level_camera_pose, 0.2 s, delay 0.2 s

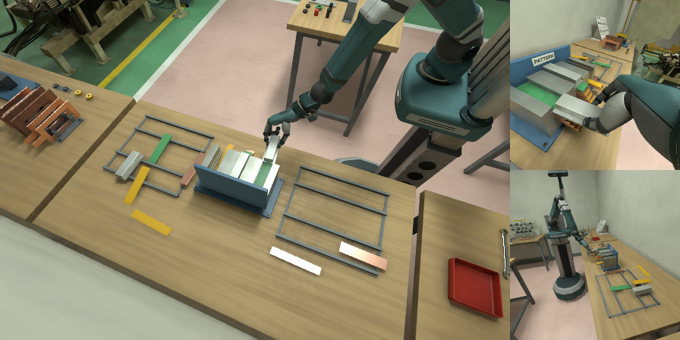R 63 721 526, -18 86 -48, -95 -2 31, 14, tips 14 27 124, 15 67 125, 7 45 63. Base. Camera 842, -1 87 50, 100 1 0
R516680382482586452405498531014t500500500i500500500m500500500 B500500500

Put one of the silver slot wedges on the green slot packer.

R517680380477581446407497536001t503523493i503479493
